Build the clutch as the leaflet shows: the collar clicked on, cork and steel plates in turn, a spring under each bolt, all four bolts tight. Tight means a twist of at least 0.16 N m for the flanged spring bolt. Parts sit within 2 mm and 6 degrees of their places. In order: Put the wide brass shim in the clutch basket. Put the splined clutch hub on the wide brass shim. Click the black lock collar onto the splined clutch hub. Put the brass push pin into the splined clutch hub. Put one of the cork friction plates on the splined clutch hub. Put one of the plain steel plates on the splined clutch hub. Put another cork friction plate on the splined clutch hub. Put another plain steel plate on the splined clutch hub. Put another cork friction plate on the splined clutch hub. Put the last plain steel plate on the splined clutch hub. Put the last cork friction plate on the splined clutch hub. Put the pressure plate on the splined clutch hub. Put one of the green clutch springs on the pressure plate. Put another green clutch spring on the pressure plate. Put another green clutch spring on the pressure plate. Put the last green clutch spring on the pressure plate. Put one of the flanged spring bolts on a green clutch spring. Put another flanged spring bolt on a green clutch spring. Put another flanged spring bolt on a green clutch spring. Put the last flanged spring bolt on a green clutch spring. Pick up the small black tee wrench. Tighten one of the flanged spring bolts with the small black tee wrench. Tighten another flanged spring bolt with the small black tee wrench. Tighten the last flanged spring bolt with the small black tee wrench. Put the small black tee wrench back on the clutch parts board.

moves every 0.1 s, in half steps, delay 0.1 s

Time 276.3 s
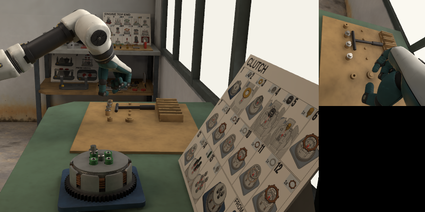C516 R462570525497600502549500587013t518527606i517566608m506543574r490540566l478539559e381544481

R481512630498500499500
R478514628498500496500
R476514617497498495500
R477518597
R482522570499498494500
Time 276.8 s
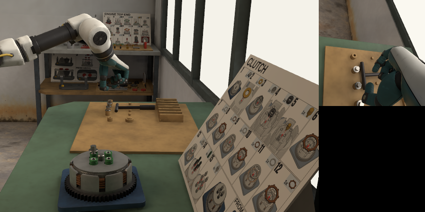C516 R457574555498600500548501588013t518527606i517566608m506543574r490540566l478539559e376537503

R487528538
R493528515
R496518502
hold
R497498500
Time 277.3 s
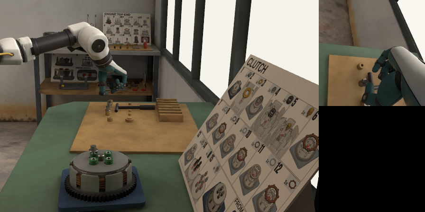C516 R456580561500600500547500588013t518527606i517566608m506543574r490540566l478539559e375537505

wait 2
R501510498
R504522495
R502528494
R501522496
R498520499
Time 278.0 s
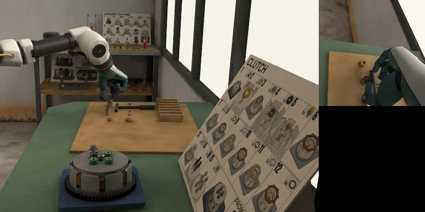C516 R457585560500600500547500588013t518527606i517566608m506543574r490540566l478539559e375537504

R497516500498500499500
R497508500
hold
R497498500
hold
hold
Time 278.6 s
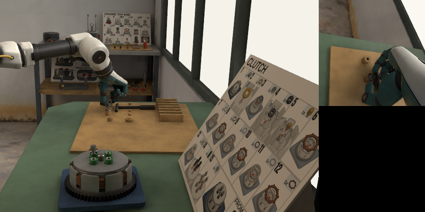C516 R457588560500600500547500588013t518527606i517566608m506543574r490540566l478539559e375537504

hold
Rt500505500i501495500
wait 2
Rt500502500i500495500
Rt500502500i500495500
Rt500498500i500499500
Rt500500498i500498498m500500499r500500499l500500499
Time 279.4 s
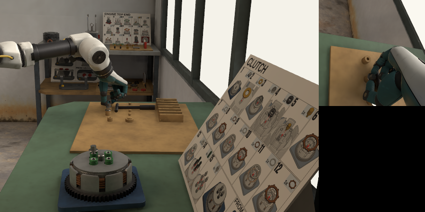C516 R457588560501600500547500588005t517531607i518560608m506543574r490540566l478539559e375537504

Rt500502498m500500497r500500497l501501498
Rt501504498i501496498l501500497
Rm500500497r500500497l501500497
Rm500500497r500500497l500500498
R497498500l500501498
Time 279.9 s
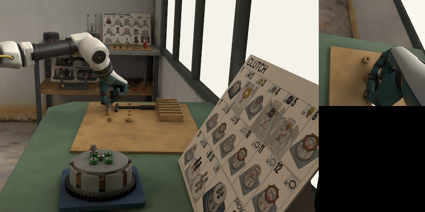C516 R457588560501600500547500588004t518532606i518560607m506543570r490540563l479539556e375537504

Rt500502499m500501498r500501498
Rm500501498l500501499
R497494500
R497484500
R497474500
R497470500
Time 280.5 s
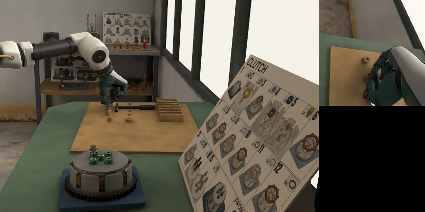C516 R457587560500600500547500588005t518533606i518560608m506544567r490541560l479541554e375537504

R498468499
R501462493
R510458472500500503500
R518460442
R527466412499502504500
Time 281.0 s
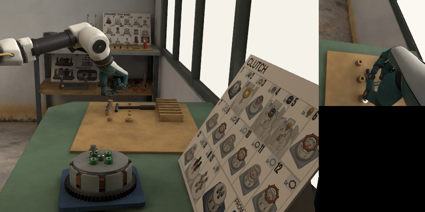C516 R458578556500600500547500588005t518533606i518560608m506544567r490541560l479541554e377537502

R530470388501502506500
R533470375501502506500
R531472371499500504500
R526474370498498503500
R525474369498498503500
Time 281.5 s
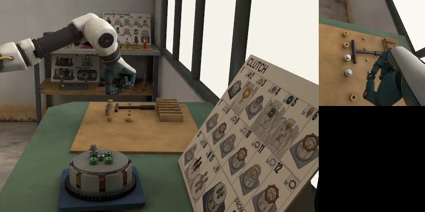C516 R466571525496600500548502588005t518533606i518560608m506544567r490541560l479541554e385540481

R522474369498500503500
R522474367498502503500
R519476367
R517476366499502502500
R516476367499502502500
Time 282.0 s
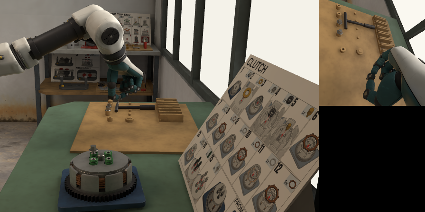C516 R472566491494600498548505588005t518533606i518560608m506544567r490541560l479541554e390537456

R516478364499504502500
R513482365
R510484365500504500500
R509486364500504497500
R506490364501506496500
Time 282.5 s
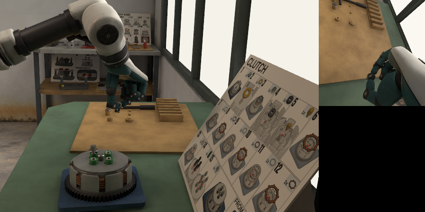C516 R476562456493600498551505586005t518533606i518560608m506544567r490541560l479541554e391527434

R501496368501506496500
R496502369501506493500
R495508384501506493500
R492516407501506493500
R492524440499504494500
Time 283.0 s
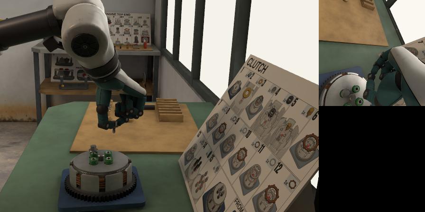C516 R477563423498600499555502583005t518533606i518560608m506544567r490541560l479541554e390518422

R494530469
R495524493
R496510502500502500500
hold
hold
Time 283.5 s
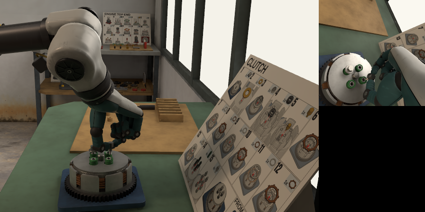C516 R477569417500600500557501582005t518533606i518560608m506544567r490541560l479541554e390518422

hold
Rt499501500i501495498
hold
R492494504
hold
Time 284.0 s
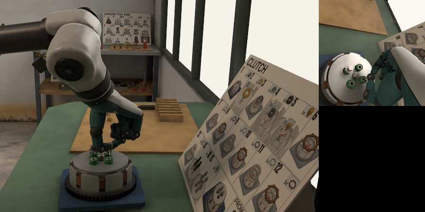C516 R476569417500600499557501582005t518532607i519559608m506544567r490541560l479541554e390518422

Rt499503498r499501499l500500499
Rt500504497i500495497m500500499r499501498
R495496503t500505497m500500498l500501498
Ri501494497m500500497r500501498l500501498
hold
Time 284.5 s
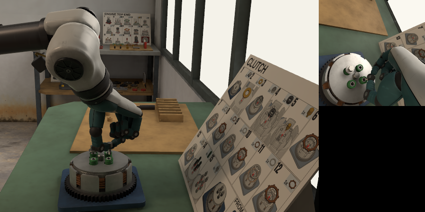C516 R476569417500600499557501582005t517532607i518559608m506544565r490542558l478541553e389518421

R493498502499500494500m500501498r500501498l500500498
R490500503497500490500
R490502503
R493502502
R496502505501500498500
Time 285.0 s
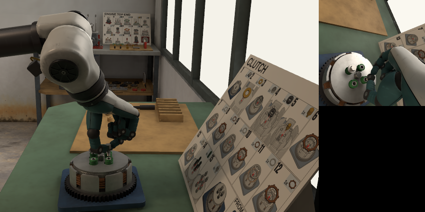C516 R476570417504600498557499582005t517532607i519559608m506545563r490543557l478541551e385521417

R496502505
R496504502
R494506501
R494508501
R496496502
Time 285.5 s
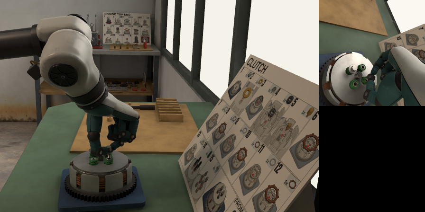C516 R476572417505600499557498582005t517532607i519559607m506545563r490543557l478541551e385521418

hold
hold
hold
hold
hold
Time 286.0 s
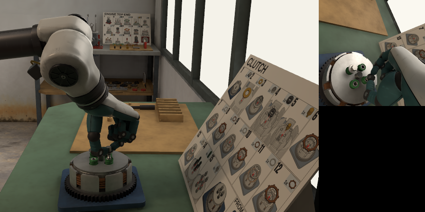C516 R476571417504600499557499582005t517532607i519559607m506545563r490543557l478541551e385521418

R493490502
R493486502
R494486501
hold
hold
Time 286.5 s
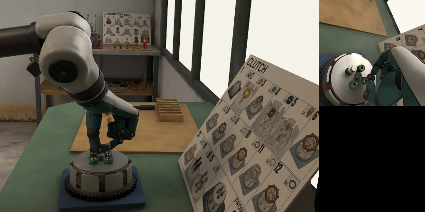C516 R475570418504600499557499582005t517532607i519559607m506545563r490543557l478541551e385521417

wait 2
R497498500501500498500
R498500499
R497500500
R496502502
R496502502
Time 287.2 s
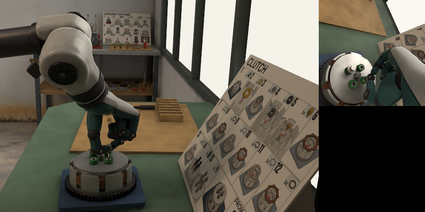C516 R476571417505600499557498582005t517532607i519559607m506545563r490543557l478541551e385521417

R496502502
R494502501
R496504502
R496506502
R496502502t501505497i500495498m500500499r500501499
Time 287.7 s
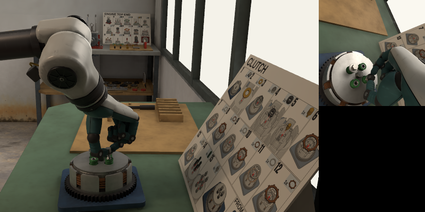C516 R476573417505600499557498582005t517532607i519559607m506545563r490543557l478541551e385521418

hold
R496496502
hold
hold
Rt501504498i501496498
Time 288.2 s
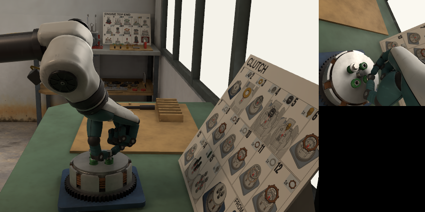C516 R476573417505600499557498582005t518532607i518560608m506545562r490543556l478541551e386521418

R496492502t500501499i500498499
Rt500499500i500501500
Rt500496501i500503500
Rt499494501i499506500
R494492501t499494500i499506500m500499505r500498503l501499504
R494486501t499498499m500498507r500499503l500499503
R493476502t500500499m500499508r500498506l501498506
R495470506m500500507r500499503l500499503
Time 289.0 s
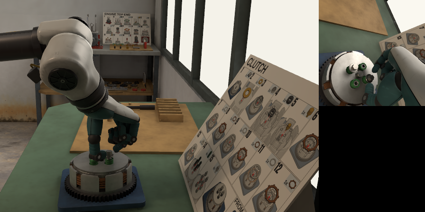C516 R476572417505600499557498582014t517526607i517566608m506544568r490542559l478540554e385521417

R495466516502498501500m500500505
R495468542500496503500r500498503l500500502
R496470569499496504500
R496478599499494507500r500499503
R493482617498494509500r500500502l501500502
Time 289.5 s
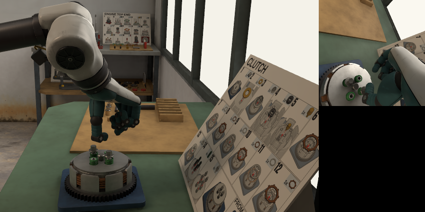C516 R476565427502600499555499584013t517527607i517566608m506543574r490539564l478539558e385523419

R490488628498494506500
R488490631499496504500r500501501
R484496630499496504500r500501501
R482498632499496502500
R481502630500496500500
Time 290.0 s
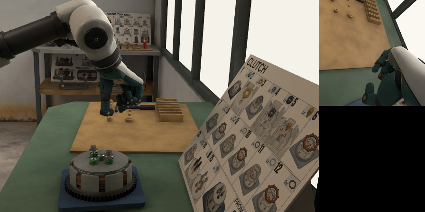C516 R474563460497600498551503586013t517527607i517566608m506543574r490540566l479539559e388533436

R479504629500496500500
R476508629502496501500
R476510629503498500500
R475510628502498497500
R473510627502498497500
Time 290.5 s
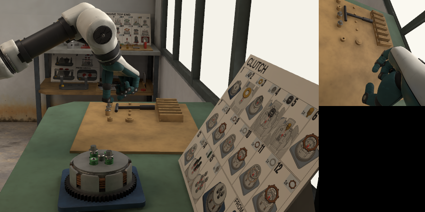C516 R469566493497600499549502587013t517527607i517566608m506543574r490540566l479539559e386542460

R472512626
R472512626503500500500
R470512624
R469512623501500498500
R467514619500498497500
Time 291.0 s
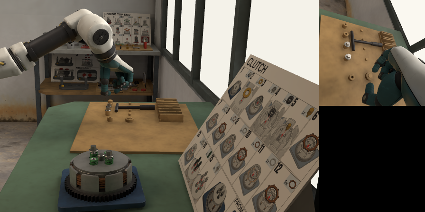C516 R462570526498600500548501588013t517527607i517566608m506543574r490540566l479539559e380544485

R467516612
R471520592500498497500
R478522567501498496500
R487526536
R492528514
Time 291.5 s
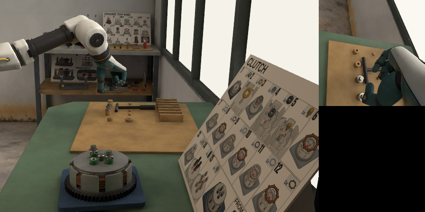C516 R456575549500600500547500588013t517527607i517567608m506543574r490540566l479539559e374542499

R496518502500500500500
hold
hold
hold
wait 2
R498498499
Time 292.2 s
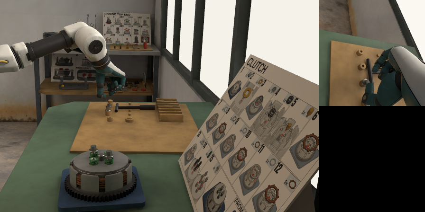C516 R456579550500600501547499588013t517527607i517566608m506543574r490540566l479539559e374542499

hold
hold
hold
R504510498
R508524496
R507530495
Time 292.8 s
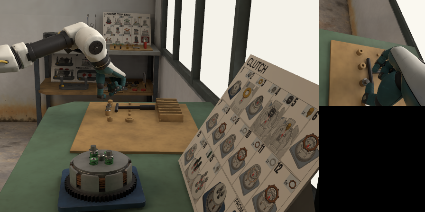C516 R457581550500600500547500588013t517527607i517566608m506543574r490540566l479539559e375542498

R502526497498500499500
R498522499
R496516502
R496510502
hold
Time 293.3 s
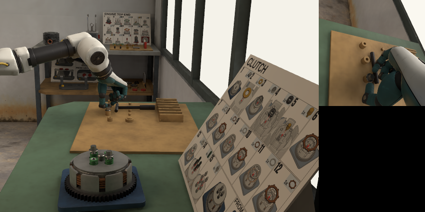C516 R457588549500600500547500588013t517527607i517566608m506543574r490540566l479539559e375542498

hold
hold
Rt501505500i501495500
hold
Ri501494500
Rt500502500i501494500
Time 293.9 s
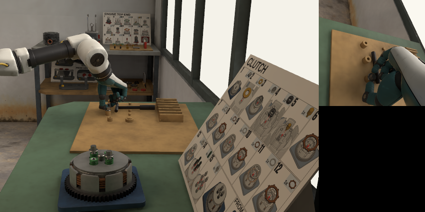C516 R457588549500600500547500588007t518531607i518562608m506543574r490540566l479539559e375543498

Rt500502500i500497500
Rt500499499i500498498
Rt500501498i500497497m500500498r500500498l500500498
Rm500500497r500500497
Rt500503499i501495499m500500497l500500497
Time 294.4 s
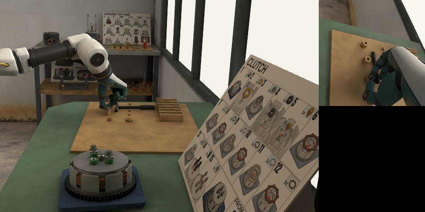C516 R458588549500600500547500588005t518531605i518560607m506543572r490540564l479539558e375542498

R497496500m500500497r500500497
Rm500500497r500500497l501501498
Rl501501498
Ri501495498m500500498r500501498l500501498
R497496500
R497490500
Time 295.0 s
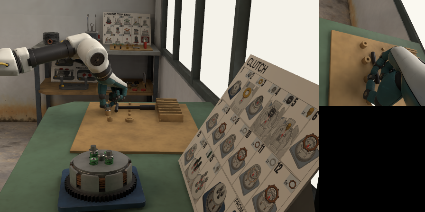C516 R458588549500600500547500588004t518532606i519559608m507543568r490541560l479540555e375542498

R497480500
R497472500
R497468500
R498466496
R500462490
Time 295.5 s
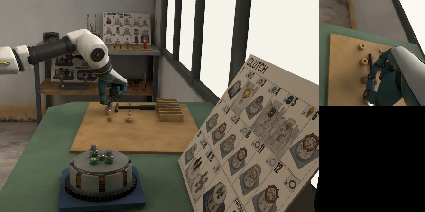C516 R457583549500600500547500588004t518532606i519559608m507543567r490541560l478540554e375542498

R508460468502502501500
R512460440502502504500
R517464408502502504500
R518468387500502503500
R517472376500502503500
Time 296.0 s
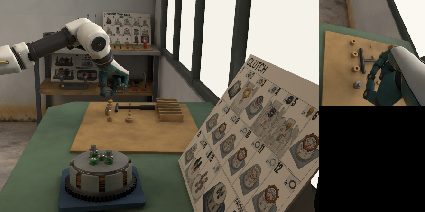C516 R461574534499600501548500588004t518532606i519559608m507543567r490541560l478540554e379545486

R516472374
R514472373
R514472373499500502500
R513474375
R511474373499502502500
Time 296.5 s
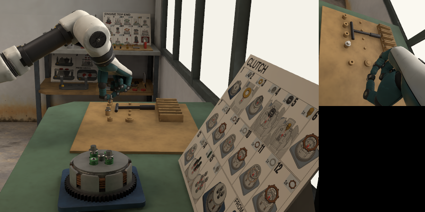C516 R465568502498600501549501587004t518532606i519559608m507543567r490541560l478540554e384544459

R510474375499502502500
R510474372499502502500
R508478374499502502500
R508480371499504502500
R505484371500504503500
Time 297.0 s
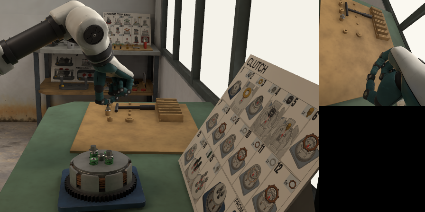C516 R468563469496600500550502586004t518532606i519559608m507543567r490541560l478540554e384535431

R504488370500504500500
R501494370500506500500
R501498370500506497500
R498504374500506497500
R497508385499506494500
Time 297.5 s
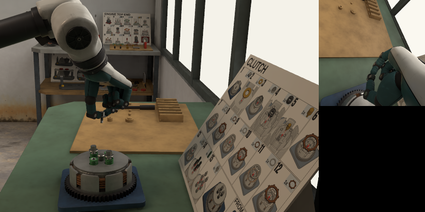C516 R469562435497600500554502584004t518532606i519559609m507543567r490541560l478540554e380522412

R495514407499506494500
R494520431499504494500
R496526461
R497528485498502499500
R497518500
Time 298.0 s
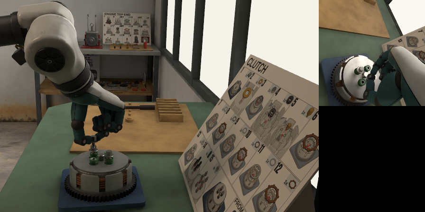C516 R468568416500600500557500582004t518532606i519559609m507543567r490541560l478540554e378519408

R496504502
hold
hold
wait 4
R495496503
hold
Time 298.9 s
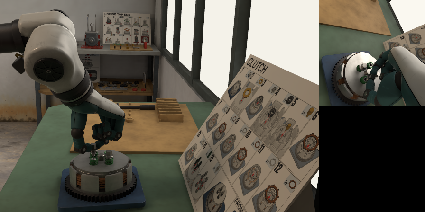C516 R468570416500600500558500582004t518532606i519559609m507543567r490541560l478540554e378519408

hold
hold
R497496500502500501500
R499498502506500502500
R499500502508500503500t501501499i501495496
R498500503505500504500
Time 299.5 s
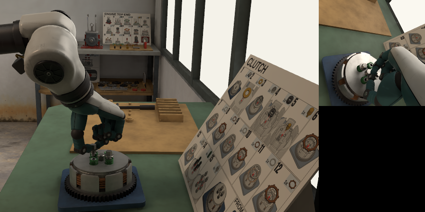C516 R469570416498600503558498582004t518532606i519559608m507543567r490541560l478540554e380519410

R496500502503500502500
R497500500
R496502502
R496502502t499503498i500495497m500501498r500501498l500500499
R496502502
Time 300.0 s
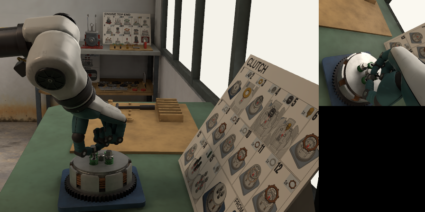C516 R469572416497600505558498582004t519532607i519559607m507544567r490541560l478540554e381520412

R496502502t500504498i501494497m500500497r500501497l500501498
R496506502t499502499i501495498m500501498
R496506502
R497502500t499502498m500500501r500500501l501500501
Rt499504498i500495499l501499501
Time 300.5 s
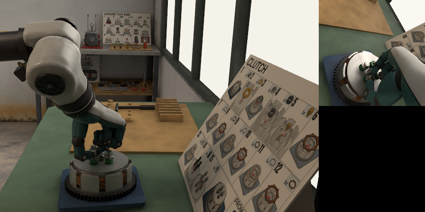C516 R469573416497600505557498582005t519532607i518559608m507545564r490542557l478541552e381520412

hold
hold
R496494502t500502499i501498499
Rt500500499i500500499l500501500
Rt500498500i500503500
Rt500495501i499505500
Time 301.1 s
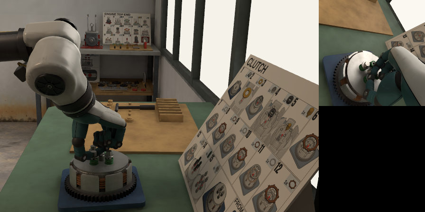C516 R469573416497600505558498582005t518532607i518559608m507544565r490542558l479541553e381520412

Rt500493501i499508500m500500502r500499502l500499501
R496494502t499497499m500499505r500498503
R496486502m500500506r500498504l501497503
R496476502i500501500m500500506r500498503l501498503
R497468508r500499503
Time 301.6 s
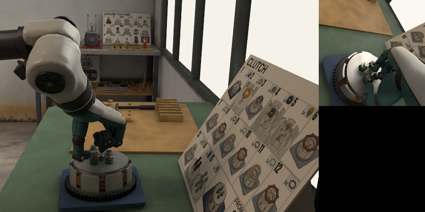C516 R469571416497600505558498582013t518527606i517567608m507544571r490540562l479539556e381520411

R496466518499498502500l500500502
R497466546498496503500m500500501r500500502l500500502
R499470576499494504500
R499478604498494506500
R497484623496494505500r500501501l500500501
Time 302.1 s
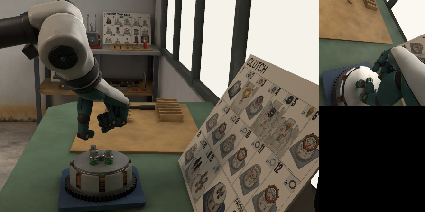C516 R469565430494600503555501584013t517527606i517567608m507544574r491539565l479538558e382522414

R494490633496494505500
R493494635496494502500l500501501
R491498633m500500501
R488504634498496499500
R485508631500496497500
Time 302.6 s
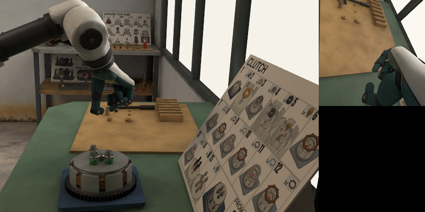C516 R468564464492600500551504586013t517527606i517567608m507544574r491540566l479539559e385535432

R483512634500496497500
R481514633502496497500
R481514630502498497500
R481516630501498496500
R479518632501500496500
